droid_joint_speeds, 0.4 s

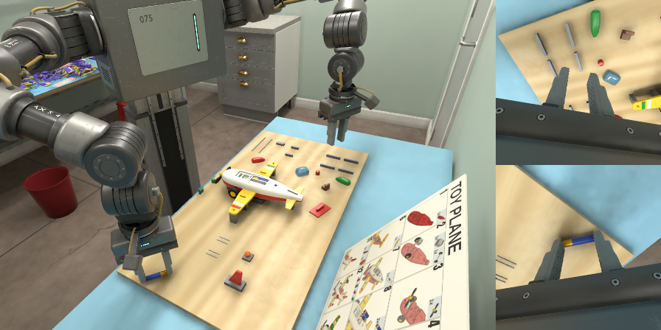R joints 93 36 -118 93 -64 1 -16, 537 -310 831, 0 -1 -100, -30 -95 1, 43. L joints 107 32 -123 103 -64 9 -28, 524 262 919, 0 0 -100, -12 -99 0, 27. Torso joints 729. Camera 986 -390 1364, -67 49 -56, 62 79 -4

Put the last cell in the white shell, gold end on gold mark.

[0.05, 0.01, 0.02, 0.05, -0.05, 0.02, 0.04, 0.71, 0.00, 0.00, 0.00, 0.00, 0.00, 0.00, 0.00, 0.75, 0.000]
